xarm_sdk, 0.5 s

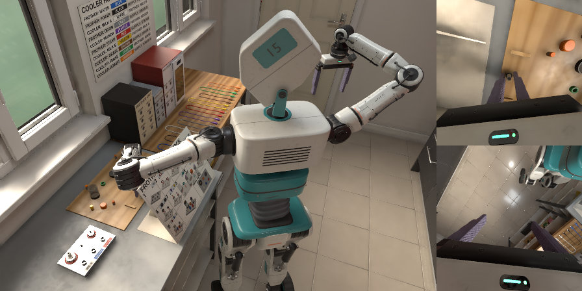R 330 -344 417, 0 0 -100, 0 100 0, 128. L 196 537 30, 0 0 -100, 18 98 0, 24. Base. Camera -815 407 1156, 74 -16 -65, -19 -98 3
right.set_servo_cartesian([330.0, -344.3, 417.2, -180.0, 0.0, 180.0])
right.set_gripper_position(850)
left.set_servo_cartesian([195.8, 537.2, 30.2, 180.0, -0.2, 169.8])
left.set_gripper_position(157)
base.move(0.0, 0.0, 0.0)

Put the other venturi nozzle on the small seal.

right.set_servo_cartesian([329.7, -344.5, 417.2, -180.0, 0.0, 180.0])
left.set_servo_cartesian([195.9, 537.2, 26.8, 179.9, -0.1, 169.8])
left.set_gripper_position(0)
